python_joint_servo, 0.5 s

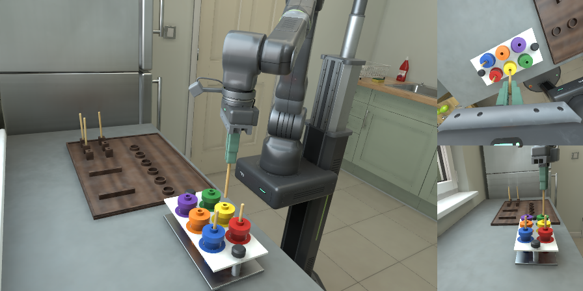R joints -41 26 79 0 75 62, 465 266 228, 0 0 -100, -36 -93 0, 6. Torso joints 455. Base. Camera 836 800 523, -49 -78 -39, -86 50 9
arm.servo_j([-0.715, 0.456, 1.377, -0.001, 1.309, 1.088])
arm.gripper.move(0.006)
torso.move(0.455)
base.move(0.000, 0.000, 0.000)

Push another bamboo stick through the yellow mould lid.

arm.servo_j([-0.717, 0.481, 1.423, -0.001, 1.237, 1.091])
arm.gripper.move(0.000)
